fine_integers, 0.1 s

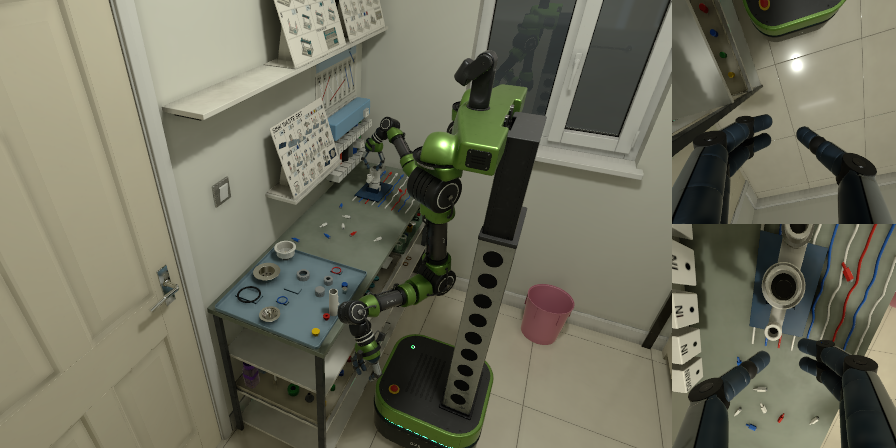R 572 -543 967, 1 0 -100, -96 -28 -1, 30, tips 0 -24 145, 12 23 146, -12 24 147. L 160 477 765, 0 0 -100, -94 35 0, 26, tips 0 22 146, 12 -21 146, -12 -21 146. Base. Camera -167 1356 1980, 37 -74 -56, -89 -45 0
57217,-54288,96746,-25096,18860,-139,3033,0,-2391,14511,1152,2330,14633,-1152,2374,14665,16009,47710,76473,17927,-25791,-85,2631,0,2240,14572,1151,-2101,14630,-1151,-2101,14630,0,0,0

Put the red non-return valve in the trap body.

54883,-45031,96556,-26815,16384,65,2370,0,-1791,14412,1152,1930,14533,-1151,1874,14565,16006,47724,76459,17923,-25786,-59,2608,0,2236,14576,1151,-2091,14635,-1151,-2091,14635,0,-8,-4
